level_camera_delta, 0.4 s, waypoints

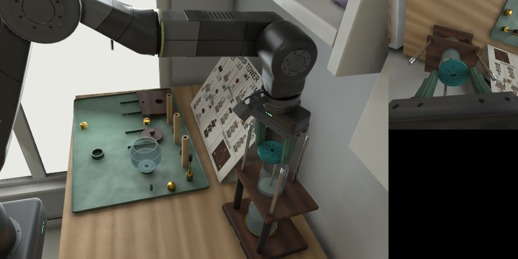R 176 448 503, 9 99 7, -60 0 80, 61. Base. Camera 734, 2 62 78, 100 -3 0

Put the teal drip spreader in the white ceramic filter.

R516514504500500499490 B500500500
